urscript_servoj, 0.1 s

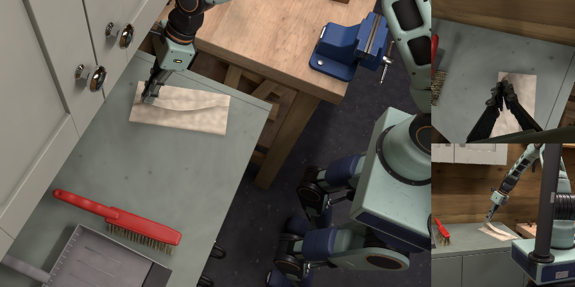R joints 17 41 20 93 15 37 -49, 626 80 71, 21 37 -91, 59 -79 -18, 3. Torso joints 405. Camera 348 583 981, 8 -44 -89, -92 -38 10
servoj([0.2928, 0.7174, 0.3519, 1.6235, 0.2648, 0.6398, -0.8550])
rq_move(250)
set_torso([0.405])

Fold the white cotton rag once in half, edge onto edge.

servoj([0.2879, 0.7173, 0.3424, 1.6189, 0.2646, 0.6401, -0.8391])
rq_move(245)
